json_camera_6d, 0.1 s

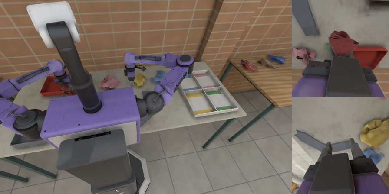R -106 -106 998, -3 65 76, -15 -75 64, 60. L -559 -59 984, -4 62 78, -100 -3 -3, 29. Base. Camera 1667, 3 -65 -76
{"right": {"position": [-0.106, -0.106, 0.998], "rotation": [-0.988, 0.091, -0.122, -0.148, -0.752, 0.642], "gripper": 0.060}, "left": {"position": [-0.559, -0.059, 0.984], "rotation": [-0.010, 0.781, -0.624, -0.999, -0.033, -0.026], "gripper": 0.029}, "base": [0.000, 0.000, 0.000]}

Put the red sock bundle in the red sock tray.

{"right": {"position": [-0.105, -0.106, 0.998], "rotation": [-0.988, 0.090, -0.122, -0.148, -0.752, 0.642], "gripper": 0.060}, "left": {"position": [-0.617, -0.081, 1.005], "rotation": [0.041, 0.802, -0.595, -0.997, -0.002, -0.071], "gripper": 0.028}, "base": [0.000, 0.000, 0.000]}
